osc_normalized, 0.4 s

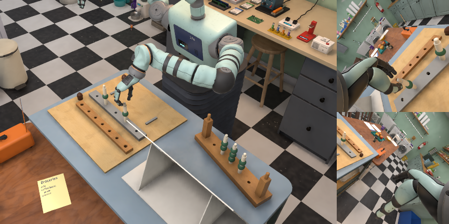R 411 -376 293, 0 0 -100, 100 0 0, 81, tips 13 -10 103, 18 89 104, 3 90 105. L 598 129 141, 0 0 -100, -100 3 0, 26, tips 13 -21 104, 18 -59 105, 3 -60 105. Base. Camera 1132 942 993, -50 -53 -69, -75 66 4

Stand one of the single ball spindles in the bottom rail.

[0.000, 0.000, 0.000, 0.000, 0.000, 0.000, -1.00, 0.000, 0.000, 0.000, 0.000, 0.000, 0.000, 0.000, 0.000, 0.000, -0.002, -0.008, -0.134, 0.000, 0.000, 0.000, 0.51, -0.004, 0.012, 0.010, 0.000, -0.001, 0.005, 0.000, 0.005, 0.005, 0.000, 0.000, 0.000]
